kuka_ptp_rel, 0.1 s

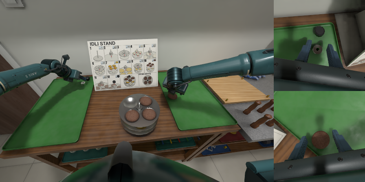R joints 104 41 -125 107 -123 74 116, 526 -272 62, 45 -38 -81, -64 -77 0, 64. L joints 85 39 -100 56 -83 39 -5, 707 298 60, 58 -21 -79, -35 -94 0, 39. Torso joints 326. Base. Camera 111 -9 478, 72 -8 -69, -11 -99 0

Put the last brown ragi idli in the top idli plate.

R: PTP_REL {A1 -0.58, A2 -0.24, A3 -0.07, A4 -0.37, A5 -0.41, A6 -0.26, A7 0.27}
